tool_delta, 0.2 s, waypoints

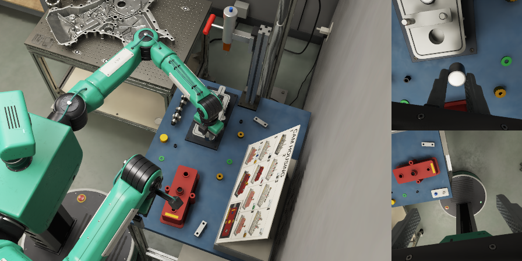R -117 1148 398, 0 100 0, -34 0 -94, 110. L 60 1558 830, 0 100 0, 78 0 -63, 24. Base. Camera 1672, 1 88 48, 100 -1 0

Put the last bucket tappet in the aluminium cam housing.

R500500500500500500500 L525474498500500478476 B500500500
